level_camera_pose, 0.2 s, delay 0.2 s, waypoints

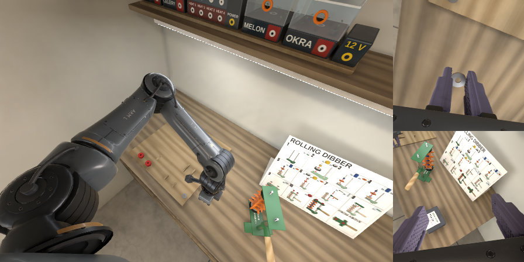R 535 287 -210, -9 69 72, 85 -32 42, 94. L 52 733 204, 0 100 0, 53 0 85, 21. Base. Camera 840, 0 79 61, 100 0 0
R634572198491569572585468542094 L513683301500600500553500585021 B500500500

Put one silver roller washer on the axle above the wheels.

R634572197491569572585468542094 L533665301500600500531500595010
